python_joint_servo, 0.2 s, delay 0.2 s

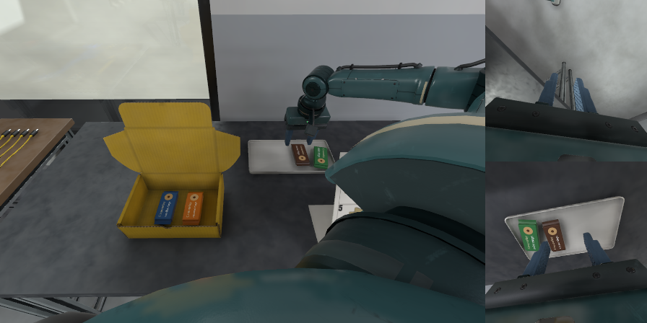R joints 70 92 -86 103 81 -68 49, 375 -521 131, 13 -8 -99, 59 81 1, 60. L joints 103 73 -110 125 89 -82 51, 360 301 185, 0 0 -100, 0 100 0, 30. Torso joints 442. Base. Head -40 46. Camera 91 -52 571, 53 -45 -72, -65 -76 0
right.servo_j([1.226, 1.604, -1.494, 1.789, 1.408, -1.195, 0.858])
right.gripper.move(0.060)
left.servo_j([1.800, 1.271, -1.915, 2.174, 1.556, -1.429, 0.889])
left.gripper.move(0.030)
torso.move(0.442)
base.move(0.000, 0.000, 0.000)
head.move(-0.701, 0.799)

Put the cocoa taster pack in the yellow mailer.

right.servo_j([1.199, 1.574, -1.490, 1.593, 1.462, -1.175, 0.749])
head.move(-0.700, 0.799)
